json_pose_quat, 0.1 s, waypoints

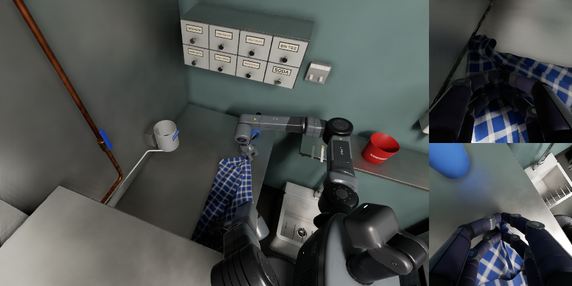R 437 -572 26, -17 -29 -94, -86 51 0, 0, tips 22 -5 176, 22 8 178, -22 7 176, -22 -5 176. L 467 -41 32, 61 16 -78, 26 -97 0, 3, tips 22 11 176, 22 -11 176, -22 -11 176, -22 12 175. Camera 364 235 1078, 22 -60 -77, -93 -36 1
{"right": {"position": [0.437, -0.572, 0.026], "rotation": [0.150, 0.488, -0.856, 0.084], "gripper": 0.000, "thumb": [0.022, -0.005, 0.176], "index": [0.022, 0.008, 0.178], "middle": [-0.022, 0.007, 0.176], "ring": [-0.022, -0.005, 0.176]}, "left": {"position": [0.467, -0.041, 0.032], "rotation": [0.043, -0.934, -0.123, -0.332], "gripper": 0.003, "thumb": [0.022, 0.011, 0.176], "index": [0.022, -0.011, 0.176], "middle": [-0.022, -0.011, 0.176], "ring": [-0.022, 0.012, 0.175]}}

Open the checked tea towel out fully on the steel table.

{"right": {"position": [0.451, -0.598, 0.023], "rotation": [0.152, 0.489, -0.855, 0.084], "thumb": [0.022, 0.021, 0.161], "index": [0.022, -0.031, 0.154], "middle": [-0.022, -0.028, 0.155], "ring": [-0.022, 0.029, 0.155]}, "left": {"position": [0.468, -0.042, 0.032], "rotation": [0.043, -0.935, -0.119, -0.330], "middle": [-0.022, -0.012, 0.176], "ring": [-0.022, 0.012, 0.176]}}
